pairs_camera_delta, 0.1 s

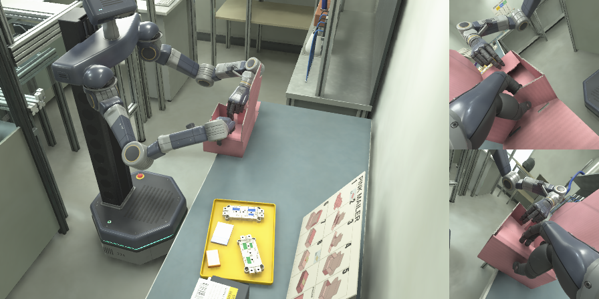R -12 -51 1665, 6 54 84, 19 -83 52, 43, tips 16 16 124, 24 73 126, 7 75 125, -10 40 66, -21 39 59. L 31 -150 1842, -19 85 50, 45 -38 81, 0, tips 17 -41 123, 25 -51 126, 6 -53 126, -10 -42 55, -22 -43 51. Base. Camera 1954, 0 -77 -64

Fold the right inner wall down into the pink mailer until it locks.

R: position x=+8 y=+10 z=+4 rotation rx=-9.3 ry=-1.2 rz=+1.3 grip=-4 thumb thumb_x=-1 thumb_y=+5 thumb_z=-1 index index_x=+0 index_y=+1 index_z=+0 middle middle_x=+0 middle_y=+1 middle_z=+0 ring ring_x=+0 ring_y=+0 ring_z=-1 little little_x=+0 little_y=+0 little_z=-1 | L: position x=+1 y=+11 z=+14 rotation rx=+0.9 ry=-2.3 rz=+1.5 thumb thumb_x=+5 thumb_y=-39 thumb_z=-25 index index_x=-9 index_y=+24 index_z=-13 middle middle_x=-1 middle_y=+20 middle_z=-13 ring ring_x=+0 ring_y=+0 ring_z=+1 little little_x=+0 little_y=+1 little_z=+0 | base forward=+0 left=+0 turn_left=+0.0
